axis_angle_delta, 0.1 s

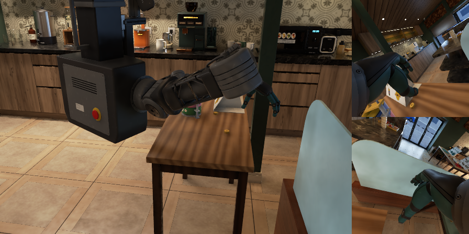R 362 -445 1054, 13 5 -99, 26 -96 -1, 96, tips 15 -12 123, 21 106 124, 4 106 125, -13 107 122. L 636 -60 975, 56 -24 -79, -76 24 -61, 52, tips 14 -13 124, 24 -80 125, 6 -80 125, -10 -40 66. Base. Camera -628 -878 1438, 70 60 -38, 65 -76 0

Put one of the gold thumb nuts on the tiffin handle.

right position: 0.0 0.0 0.0; rotation: 0.75 -0.44 0.49 0.1
left position: -1.1 -3.5 -3.2; rotation: 0.36 0.93 0.11 9.4; gripper: 5.2; thumb: 0.0 0.0 0.0; index: 0.0 0.0 0.0; ring: 0.0 0.0 0.0
base: 0.0 0.0 0.0
